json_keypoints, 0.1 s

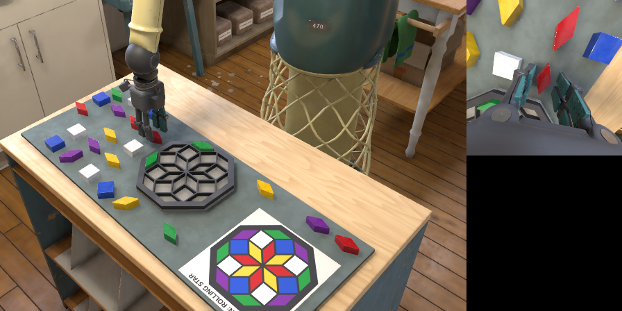R 606 -373 51, 0 0 -100, -93 38 0, 42. Base. Camera 1649 229 987, -71 -25 -66, -32 95 -1
{"arm": {"points": [606.1, -373.2, 170.7, 634.5, -384.4, 50.6, 577.4, -361.3, 50.8]}, "base": [0.0, 0.0, 0.000]}

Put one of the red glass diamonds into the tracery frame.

{"arm": {"points": [605.7, -372.6, 164.4, 634.3, -383.8, 44.4, 577.3, -360.7, 44.4]}, "base": [0.2, 0.0, 0.000]}
